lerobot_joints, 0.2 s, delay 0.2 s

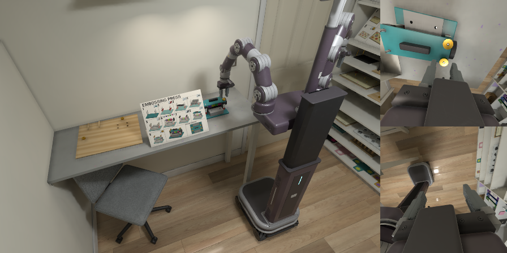R joints 59 1 19 107 0 53 -59, 230 -470 328, 0 0 -100, 0 -100 0, 94. L joints 6 30 31 87 0 33 -6, 468 231 142, 0 0 -100, 0 -100 0, 37. Torso joints 906. Base. Camera -843 915 1094, 73 -22 -65, -34 -94 -5
{"right_j1.pos": 59.0, "right_j2.pos": 0.5, "right_j3.pos": 19.3, "right_j4.pos": 106.8, "right_j5.pos": -0.2, "right_j6.pos": 53.1, "right_j7.pos": -58.9, "right_grip.pos": 100, "left_j1.pos": 5.9, "left_j2.pos": 29.5, "left_j3.pos": 31.1, "left_j4.pos": 86.8, "left_j5.pos": -0.4, "left_j6.pos": 32.6, "left_j7.pos": -5.7, "left_grip.pos": 39, "t1.pos": 906.4, "forward.pos": 0.0, "left.pos": 0.0, "turn_left.pos": 0.0}

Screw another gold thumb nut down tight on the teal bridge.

{"right_j1.pos": 59.0, "right_j2.pos": 0.6, "right_j3.pos": 19.3, "right_j4.pos": 106.8, "right_j5.pos": -0.2, "right_j6.pos": 53.1, "right_j7.pos": -58.9, "right_grip.pos": 100, "left_j1.pos": 5.9, "left_j2.pos": 28.6, "left_j3.pos": 30.6, "left_j4.pos": 87.1, "left_j5.pos": -0.4, "left_j6.pos": 33.9, "left_j7.pos": -5.6, "left_grip.pos": 39, "t1.pos": 906.4, "forward.pos": 0.0, "left.pos": -0.2, "turn_left.pos": 0.0}
